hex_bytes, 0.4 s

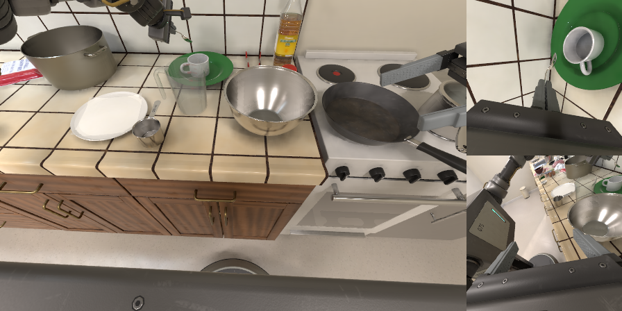R 250 169 229, -89 45 6, 13 13 98, 110. L -208 266 725, 4 57 82, -22 81 -55, 2. Camera 444, 0 81 59, 100 0 0

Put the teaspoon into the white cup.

8008008008008008000009138908CA5D08A1A0FFFB
